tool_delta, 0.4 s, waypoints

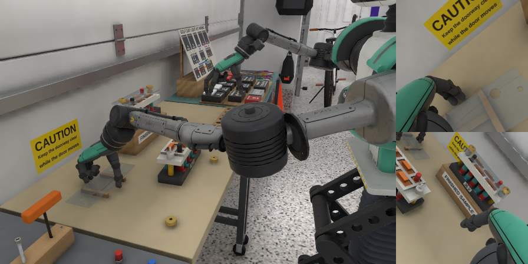R 93 275 1025, 0 100 0, -100 0 -8, 96, tips 15 -12 123, 24 103 125, 6 106 125, -10 40 66, -22 39 60. L -253 426 692, 0 100 1, 95 0 -32, 78, tips 15 0 124, 24 -93 126, 6 -93 125, -10 -41 66, -21 -39 59. Base. Camera 1298, 0 38 92, 100 0 0

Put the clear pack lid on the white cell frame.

R500500500t500500501i500503499m500500500r500500500l501500499 L499501502500500500491t500495500i500504500m500505500r500500499l500500500 B500500500
